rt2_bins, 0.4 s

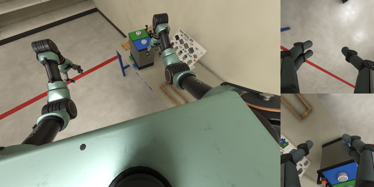R 642 -282 380, 1 0 -100, 26 97 0, 64, tips 0 -41 145, 12 40 147, -12 40 147. L 607 312 368, 0 0 -100, -82 57 0, 64, tips 0 41 145, 12 -40 147, -12 -40 147. Base. Camera 113 -16 921, 40 -11 -91, -27 -96 0

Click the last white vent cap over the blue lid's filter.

0 128 128 128 128 128 128 125 128 128 128 128 128 128 128 128 128 128 128 128 128 128 128 126 128 128 128 128 128 128 128 128 128 128 128 128
